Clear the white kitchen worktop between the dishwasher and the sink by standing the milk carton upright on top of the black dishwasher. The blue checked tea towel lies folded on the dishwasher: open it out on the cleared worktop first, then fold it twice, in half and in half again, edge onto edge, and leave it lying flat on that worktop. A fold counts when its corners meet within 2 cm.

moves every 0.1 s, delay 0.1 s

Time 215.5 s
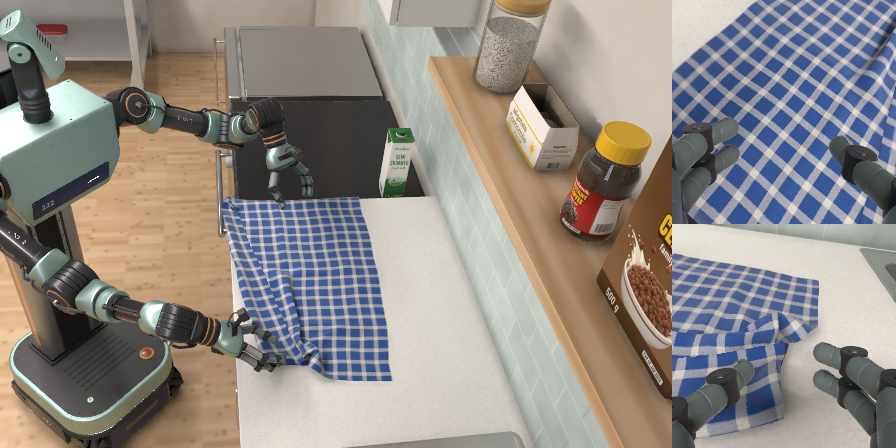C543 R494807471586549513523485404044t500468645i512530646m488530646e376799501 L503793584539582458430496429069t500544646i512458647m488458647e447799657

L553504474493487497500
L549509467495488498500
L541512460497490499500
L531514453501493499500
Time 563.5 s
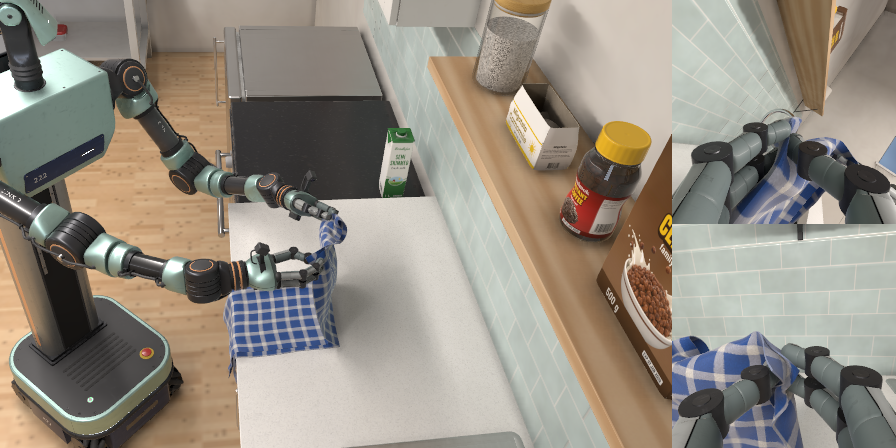C543 R513755489596500529529500404000t500493646i512506648m488505647e384764504 L519762533558466426424445465000t500507646i512497648m488496646e424807620

R490501498500497500500 L484500499500504499500
R491500498501496500500 L484500499500504500500
R491500498500496499500 L485500499500504500500
R490501498500497499500 L485501499500503500500
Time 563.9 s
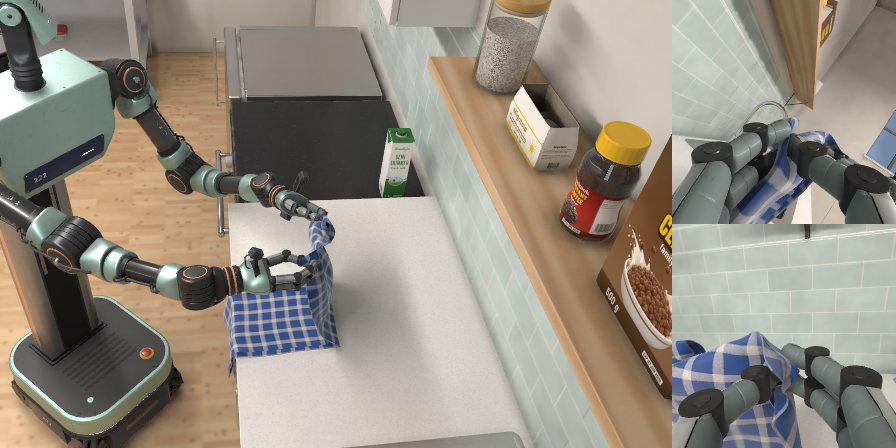C543 R509756488594500534534500406000t500493646i512506648m488505647e382765502 L513763533554466423422445470000t500507646i512497648m488496646e421809622

R490501498500497500500 L484500498500503499500
R490501498500497500500 L484500498500504500500
R490501498500497500500 L484500498500504500500
R490502498500497500500 L485501498500504500500
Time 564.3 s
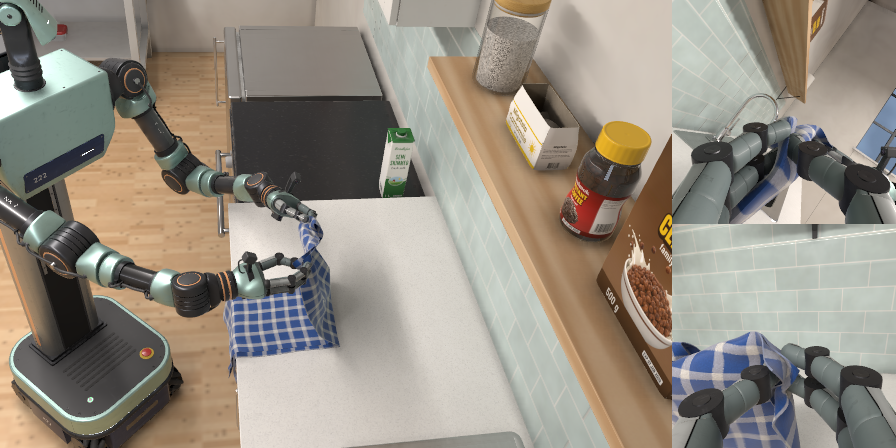C543 R506758487592500539539500408000t500493646i512506648m488505647e381767501 L507763532550466420421445474000t500507646i512497648m488496646e418810624

R490501498500496500500 L485501497500503500500
R491501498500497500500 L485501498500503500500
R492500498500497500500 L486500498500503499500
R493500499 L489500499500503499500
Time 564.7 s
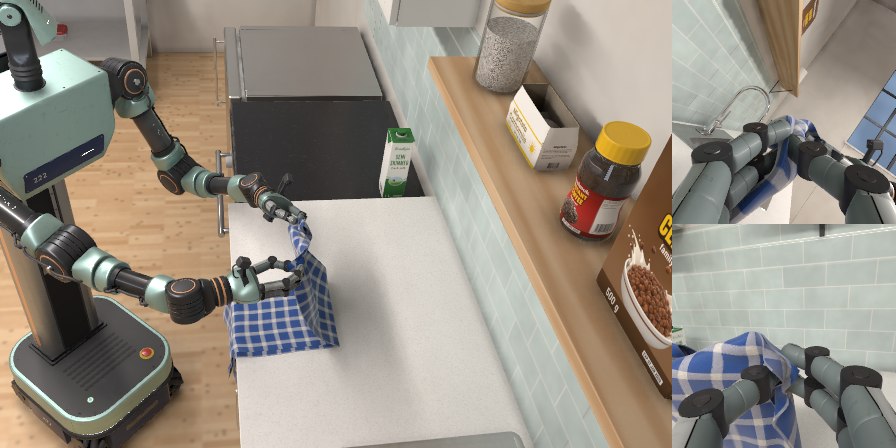C543 R503759486590500543543500410000t500493646i512506648m488505647e380768499 L500764531546466418420445478000t500507646i512497648m488496646e415812624

R494500500500499500500 L493500499500502500500
R496500500500499500500 L496499500
hold
hold
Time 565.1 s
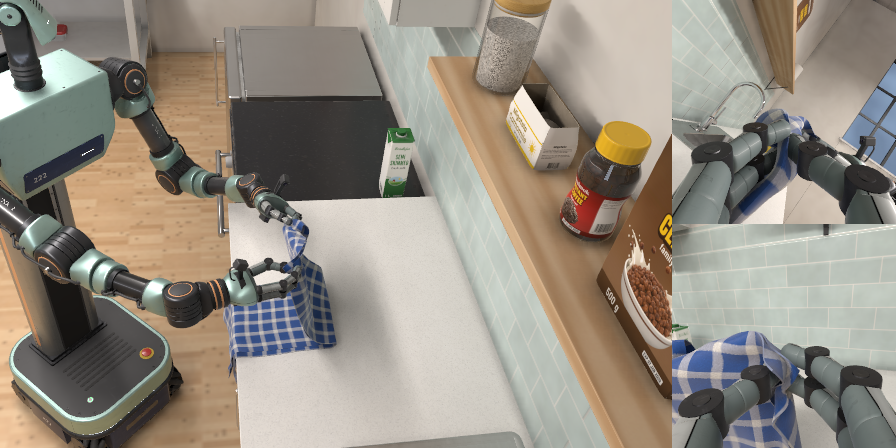C543 R501759486589500545545500411000t500493646i512506648m488505647e379768498 L498765530544466417419445480000t500507646i512497648m488496646e413813625

hold
hold
hold
R499498502
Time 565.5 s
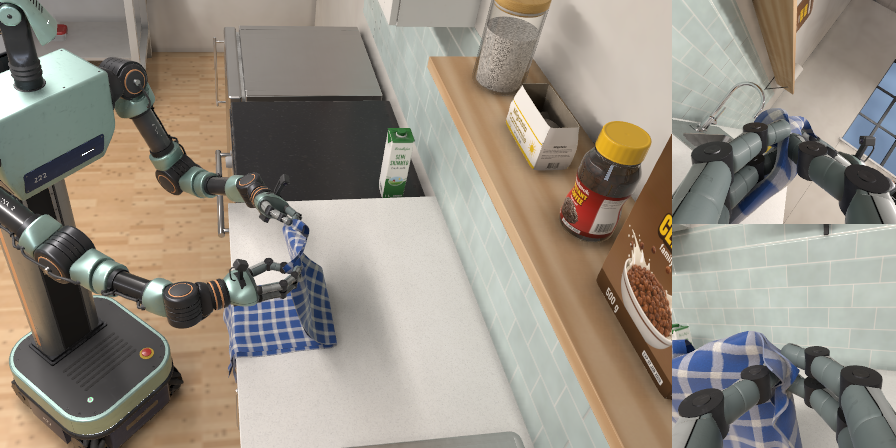C543 R501759486589500545545500411000t500493646i512506648m488505647e379768498 L498765530544466417419445480000t500507646i512497648m488496646e413813625

hold
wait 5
R497499500 L498499500
R496500500 L497500500
R495502500 L495502500
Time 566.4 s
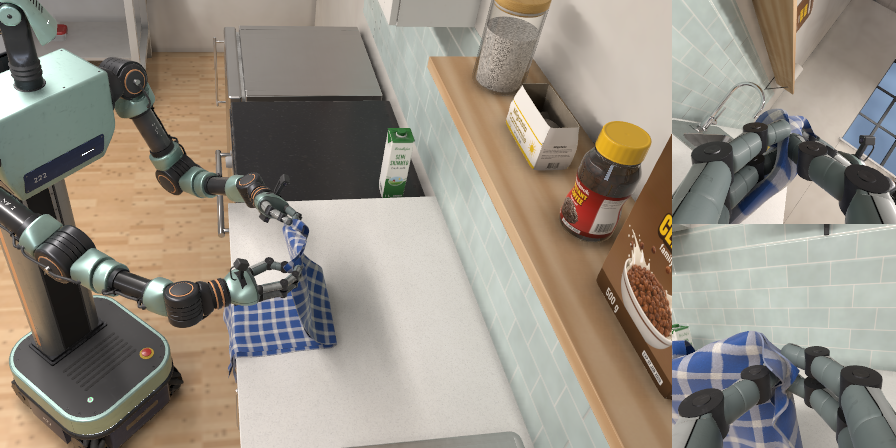C543 R501759486589500545545500411000t500493646i512506648m488505647e379768498 L498765530544466417419445480000t500507646i512497648m488496646e413813625

R494503499 L494503499
R493503499 L494503499
R493503499 L494503499
R493503499 L494503499
